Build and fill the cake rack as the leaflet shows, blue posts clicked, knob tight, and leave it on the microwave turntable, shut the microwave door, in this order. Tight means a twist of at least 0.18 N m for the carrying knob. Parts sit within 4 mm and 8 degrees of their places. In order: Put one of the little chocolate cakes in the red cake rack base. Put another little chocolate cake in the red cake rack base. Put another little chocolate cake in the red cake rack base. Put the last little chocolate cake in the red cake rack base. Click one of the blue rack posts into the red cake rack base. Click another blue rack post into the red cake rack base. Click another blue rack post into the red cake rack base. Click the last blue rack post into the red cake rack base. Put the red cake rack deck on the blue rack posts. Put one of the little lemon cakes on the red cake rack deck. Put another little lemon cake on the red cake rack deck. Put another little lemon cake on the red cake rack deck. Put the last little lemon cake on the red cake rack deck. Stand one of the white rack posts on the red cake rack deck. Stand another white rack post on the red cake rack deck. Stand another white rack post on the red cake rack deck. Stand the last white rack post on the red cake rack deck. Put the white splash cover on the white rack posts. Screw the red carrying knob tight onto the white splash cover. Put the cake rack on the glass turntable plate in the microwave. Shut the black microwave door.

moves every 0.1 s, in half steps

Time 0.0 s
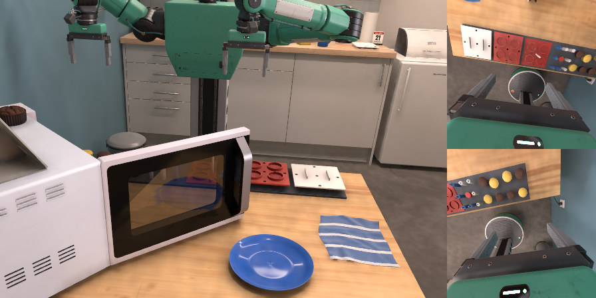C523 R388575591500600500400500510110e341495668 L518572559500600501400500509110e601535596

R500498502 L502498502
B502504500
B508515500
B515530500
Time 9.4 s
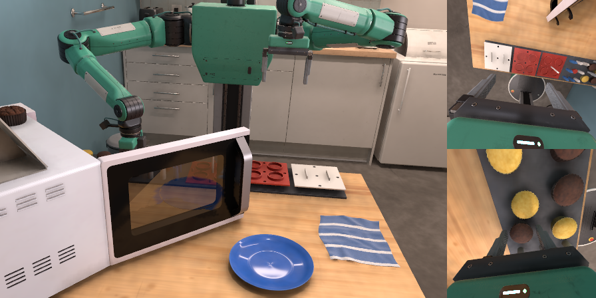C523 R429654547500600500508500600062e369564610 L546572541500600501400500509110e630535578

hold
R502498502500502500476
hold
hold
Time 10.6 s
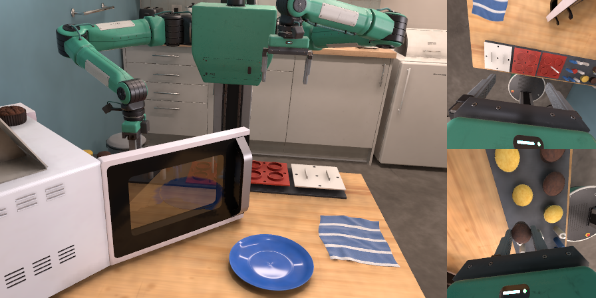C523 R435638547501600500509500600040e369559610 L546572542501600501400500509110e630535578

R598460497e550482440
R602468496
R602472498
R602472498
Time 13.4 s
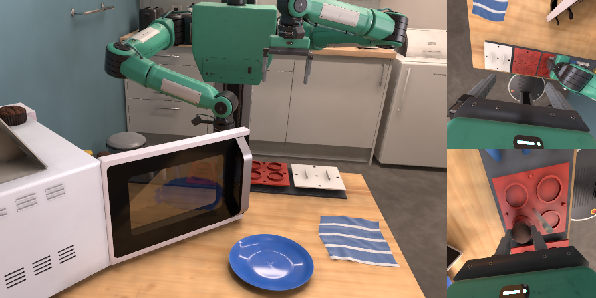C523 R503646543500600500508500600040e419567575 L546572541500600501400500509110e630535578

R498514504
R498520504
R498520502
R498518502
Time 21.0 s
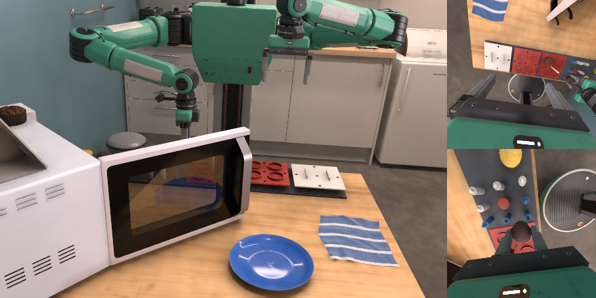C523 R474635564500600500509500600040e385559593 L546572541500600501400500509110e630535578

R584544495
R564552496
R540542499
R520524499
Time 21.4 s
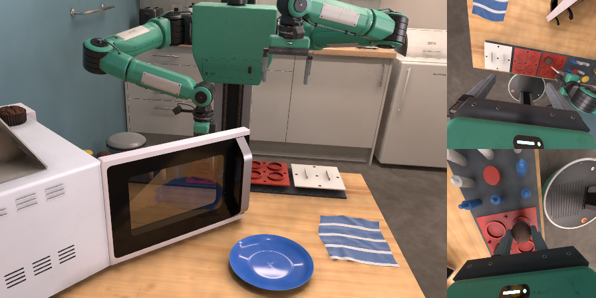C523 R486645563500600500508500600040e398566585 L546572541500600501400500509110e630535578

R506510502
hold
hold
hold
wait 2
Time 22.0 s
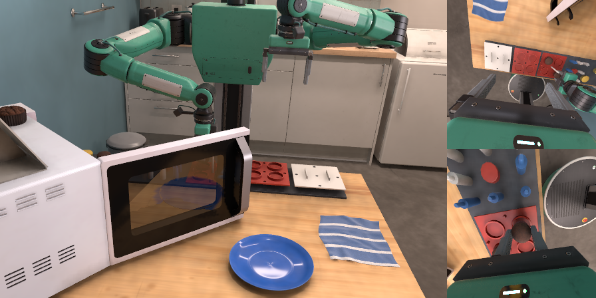C523 R487646563500600500508500600040e399567584 L546572541500600501400500509110e630535578

hold
hold
R498498502
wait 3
R500506500
R502516500
R502522500e512508496
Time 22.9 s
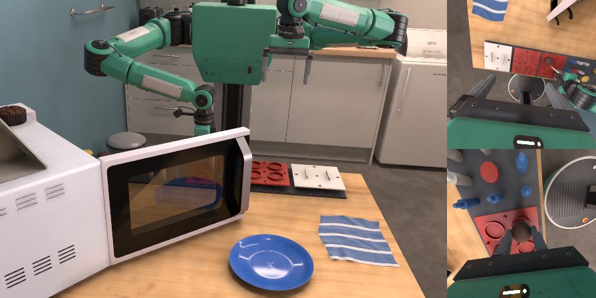C523 R487647563500600500508500600040e399568584 L546572542500600501400500509110e630535578

R502522502
R500518502
R500514502
R500508502
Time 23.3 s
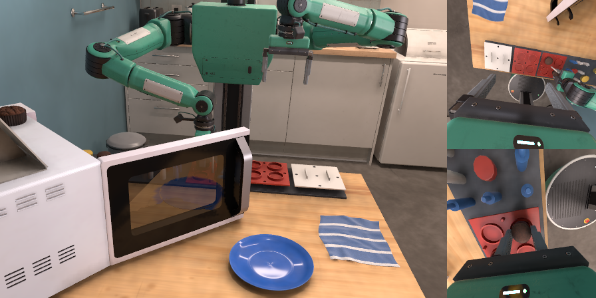C523 R487652563500600500508500600040e400569584 L546572541500600501400500509110e630535578

R500502502
hold
hold
R500500502500500500513
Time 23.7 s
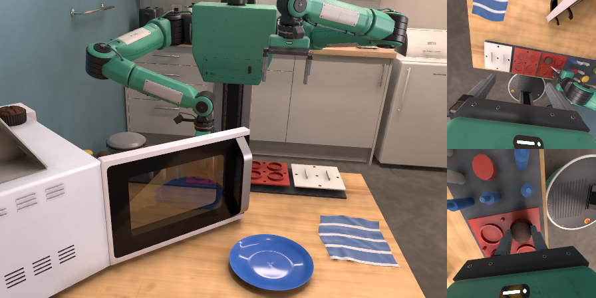C523 R487652563500600500508500600041e400570584 L546572541500600501400500509110e630535578

hold
hold
hold
R498490502
R498476502
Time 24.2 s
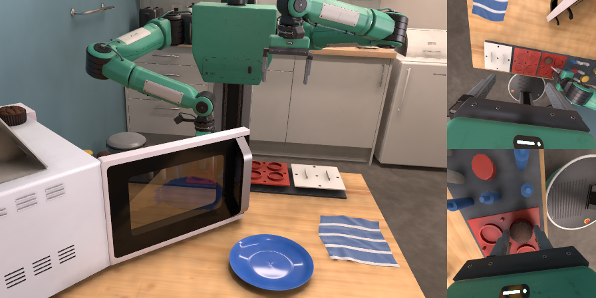C523 R487652563500600500508500600053e400569584 L546572541500600501400500509110e630535578

R500452500
R500424502
R498406504
R496398502
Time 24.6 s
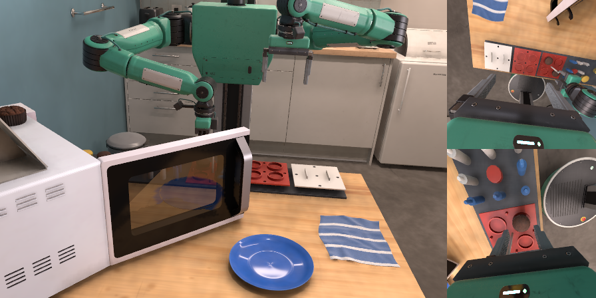C523 R487637563500600499508501600053e398562584 L546572541500600501400500509110e630535578

R474420505500500500509
R438460508
R410494509e426488551
R400514512e424496559
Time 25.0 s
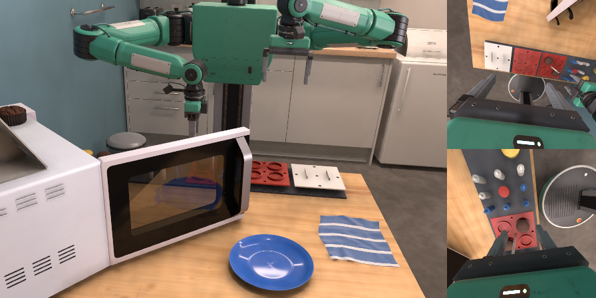C523 R476627564500600499508501600062e388556591 L546572541500600501400500509110e630535578

R400520512e428500563
R400522512
R400522514
R400522512
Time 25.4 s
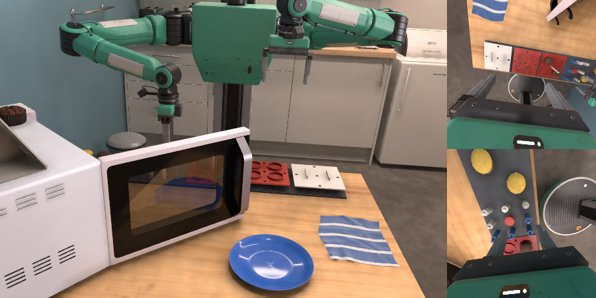C523 R454632566500600499508501600062e372556606 L546572542500600501400500509110e630535578

R400522512
R400522512
R402522511
R402522512e462494569
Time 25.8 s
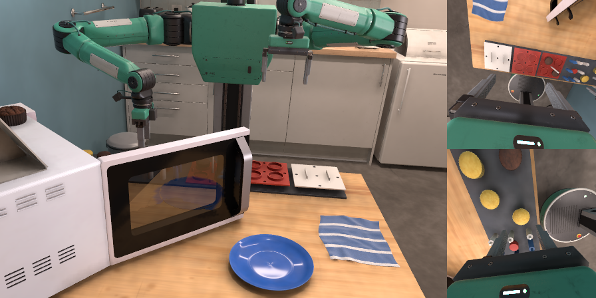C523 R433637569500600500508500600062e361558623 L546572542500600501400500509110e630535578

R400520512e466492569
R402520509
R404520511
R406520511
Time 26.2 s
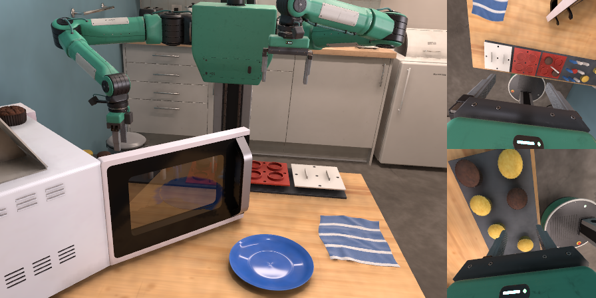C523 R411642571500600500508500600062e354557639 L546572542500600501400500509110e630535578

R422516509
R446510506
R470504503
R488502502
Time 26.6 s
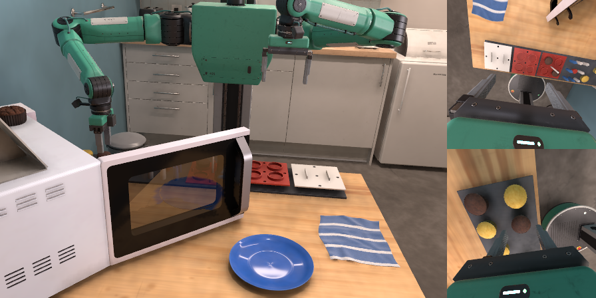C523 R399645572500600500508500600062e352557647 L546572542501600501400500509110e630535578

hold
hold
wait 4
R504496502
hold
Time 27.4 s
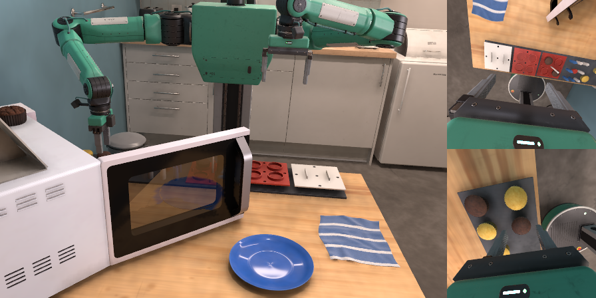C523 R398645573500600500508500600062e352557647 L546572542501600501400500509110e630535578

hold
hold
R502506502
R502516502
R500526500502500500500
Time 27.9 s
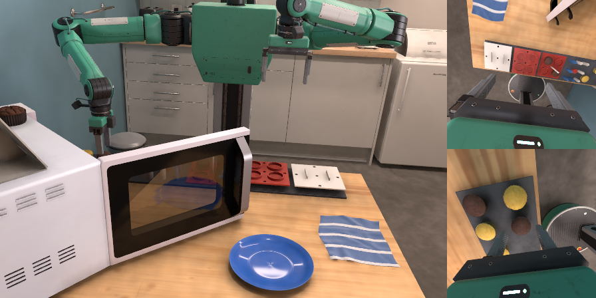C523 R399647573500600500508500600062e352558646 L546572542501600501400500509110e630535578

R500530500
R500528500
R500520502
R500510502
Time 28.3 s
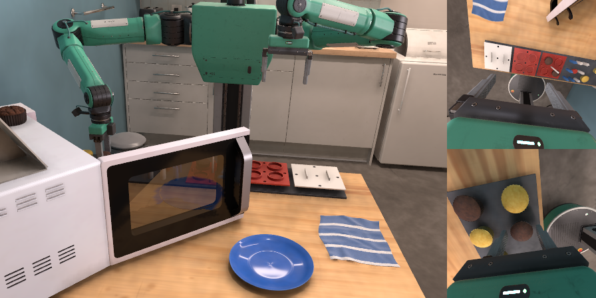C523 R398653572500600501508499600062e353559644 L546572541501600501400500509110e630535578

hold
hold
R502496502500500500475
hold
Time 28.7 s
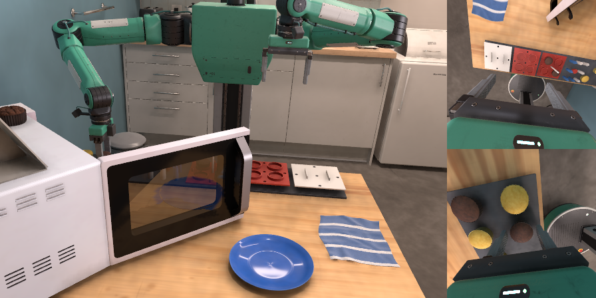C523 R398653572500600501508499600057e353560644 L546572542501600501400500509110e630535578

hold
hold
R502496502
R504482500
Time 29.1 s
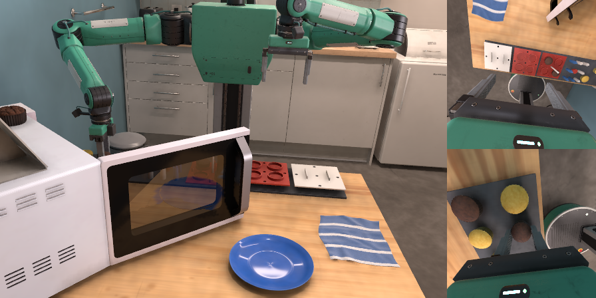C523 R398653573500600501508499600041e353560644 L546572542501600501400500509110e630535578

R512466498
R542456489e507490474
R571452479e514486449
R593458475
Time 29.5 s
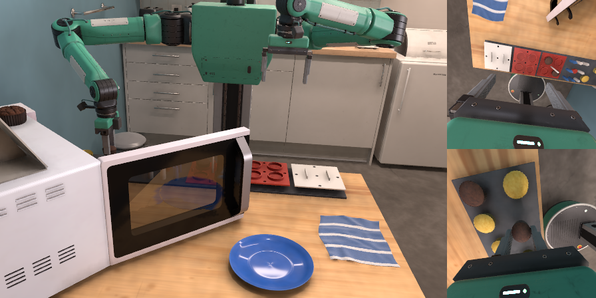C523 R406645570500600500508500600040e354557639 L546572542501600501400501509110e630535578

R599466472
R603470470
R603472470
R603474472e549494412
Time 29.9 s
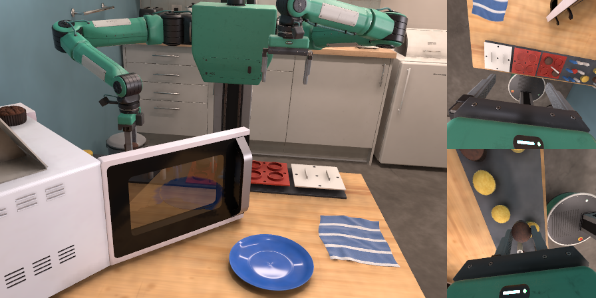C523 R428639563500600501508499600040e361558622 L546572541501600501400501509110e630535578

R603478472
R603480470
R603484470
R605488472
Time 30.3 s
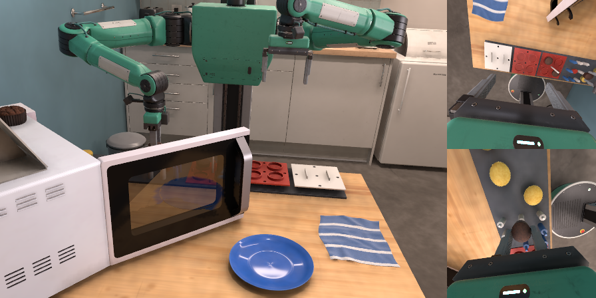C523 R450635556500600501508499600040e374557604 L546572541501600501400500509110e630535578

R605492470
R603502470
R601514470e588510433
R593534475e584518443
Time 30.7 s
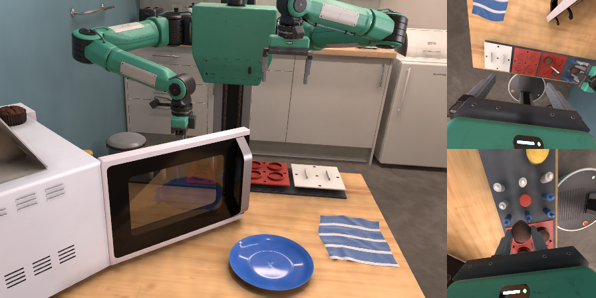C523 R472636549500600501509499600040e391559589 L546572541500600501400500509110e630535578

R579548479e578536455
R556548486e555536472
R534532491
R514516496
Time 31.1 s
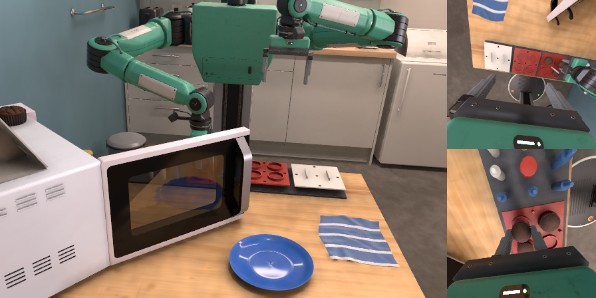C523 R485645545500600501508499600040e403565582 L546572541500600501400500509110e630535578

hold
hold
hold
hold
hold
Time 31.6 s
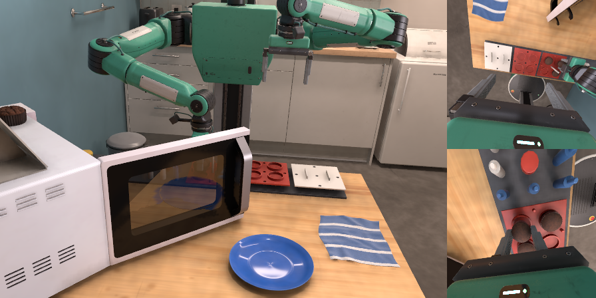C523 R486646545500600501508499600040e404565582 L546572541500600501400500509110e630535578

hold
R498498504
hold
R498498502
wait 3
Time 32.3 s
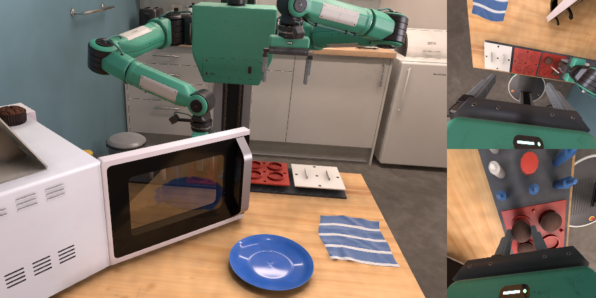C523 R485646545500600501508499600040e403565582 L546572541500600501400500509110e630535578

R500506502
R500516502
R502520502
R502520500
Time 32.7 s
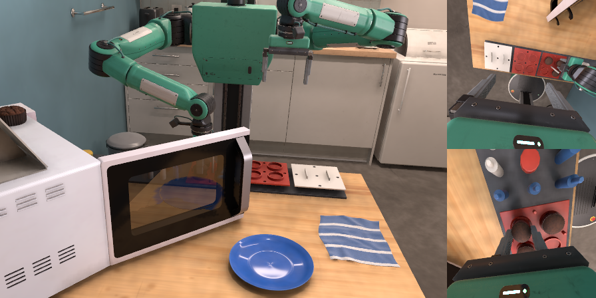C523 R486649545500600501508499600040e404567582 L546572541500600501400500509110e630535578

R500518500
R498516502
hold
hold
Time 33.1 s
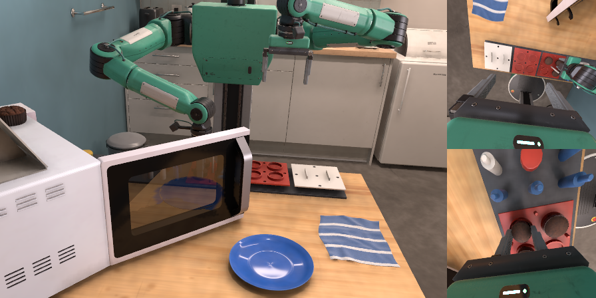C523 R486652545500600501508499600040e405569582 L546572541500600501400500509110e630535578

hold
R500500502500500500514
hold
hold
hold
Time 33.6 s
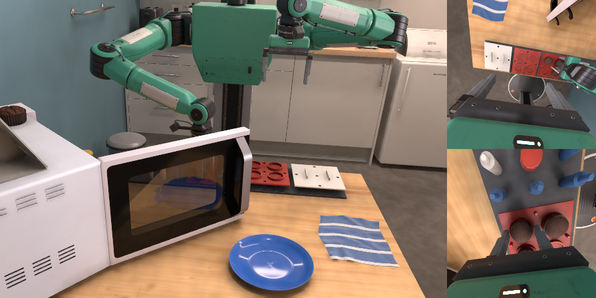C523 R486652545500600501508499600054e405569582 L546572541500600501400500509110e630535578

R498488502
R498474502
R498448500
R500422502
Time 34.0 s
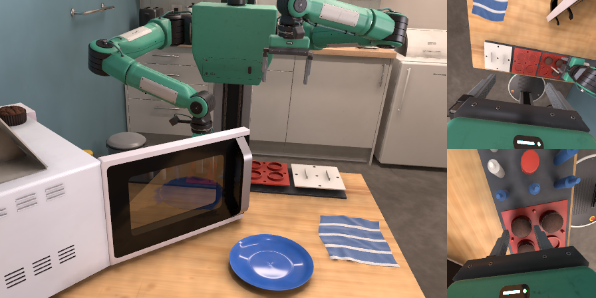C523 R486645545500600501508499600054e404566582 L546572541500600501400500509110e630535578

R498402502500500500508
R492396502
R466420503
R430464505
